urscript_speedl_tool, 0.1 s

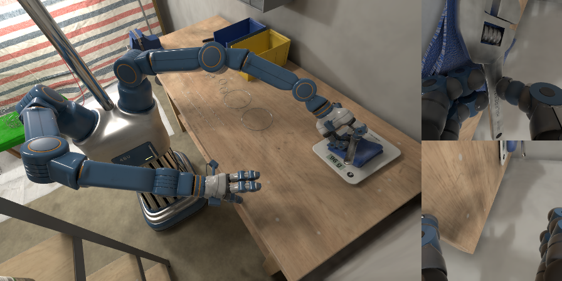R 16 555 226, 95 32 -4, 32 -95 -1, 115, tips 0 -71 116, 15 71 117, -15 70 117. L 365 571 383, 62 53 -58, 55 -82 -17, 8, tips 0 16 110, 15 -16 108, -15 -14 109. Camera 642, -12 80 59, 99 14 0

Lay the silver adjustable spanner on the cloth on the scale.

speedl(in_tool([0.000, 0.000, 0.000, 0.00, 0.00, 0.00]), a=5) # right
rq_move(0) # right
set_thumb([0.000, 0.000, 0.000]) # right
set_index([0.000, 0.000, 0.000]) # right
set_middle([0.000, 0.000, 0.000]) # right
speedl(in_tool([0.002, 0.006, -0.007, 0.00, 0.00, 0.00]), a=5) # left
rq_move(219) # left
set_thumb([0.000, 0.071, 0.030]) # left
set_index([0.000, -0.050, 0.020]) # left
set_middle([0.000, -0.050, 0.020]) # left
